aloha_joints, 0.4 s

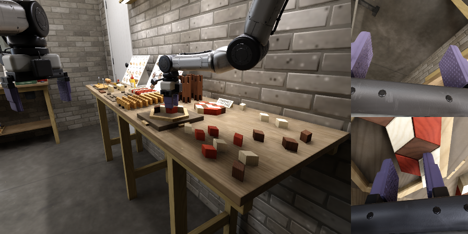R joints 16 16 0 71 15 -88 -13, 494 -378 61, 0 0 -100, 12 -99 0, 36. L joints 39 19 -54 85 41 -96 48, 517 106 178, 0 0 -100, 0 -100 0, 94. Torso joints 775. Base. Camera 0 294 274, 55 -78 -31, -82 -57 -3
[0.680, 0.334, -0.946, 1.486, 0.724, -1.669, 0.833, 1.00, 0.287, 0.281, 0.003, 1.232, 0.269, -1.532, -0.219, 0.39, 0.775, 0.000, 0.000, 0.000]

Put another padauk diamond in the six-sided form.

[0.679, 0.335, -0.946, 1.487, 0.724, -1.669, 0.833, 1.00, 0.195, 0.255, 0.058, 1.429, 0.238, -1.641, -0.059, 0.39, 0.775, 0.000, 0.000, 0.000]
